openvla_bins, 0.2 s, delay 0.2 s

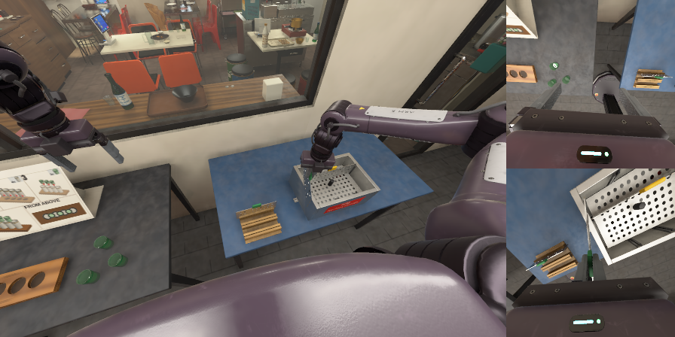R 234 26 694, 0 60 80, 99 9 -6, 8. L -432 -16 461, 0 60 80, 97 -19 15, 110. Base. Camera 842, 0 -60 -80

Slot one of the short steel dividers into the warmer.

144 120 132 128 113 109 0 128 128 128 128 128 128 255 128 128 128
